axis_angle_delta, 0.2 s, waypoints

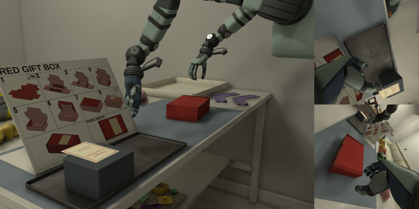R 564 -159 930, 0 0 -100, 20 98 0, 39, tips 12 14 105, 18 65 105, 4 66 105, -11 66 102. L 405 426 919, -60 75 -26, -18 19 97, 34, tips 13 -8 105, 13 -74 106, 6 -36 63, -8 -34 56. Base. Camera -219 1002 1123, 66 -72 -23, -74 -67 1

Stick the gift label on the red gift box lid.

right position: -0.1 0.0 0.1; gripper: 4.0; thumb: 0.0 0.0 0.0; index: 0.0 0.0 0.0; middle: 0.0 0.0 0.0; ring: 0.0 0.0 0.0
left position: 0.9 6.0 -1.6; rotation: 0.59 0.49 -0.64 12.5; gripper: 2.3; thumb: 0.0 -0.8 0.0; index: 0.0 0.7 0.0; middle: 0.0 -0.1 0.1; ring: 0.0 0.0 0.1
base: 0.0 0.0 0.0
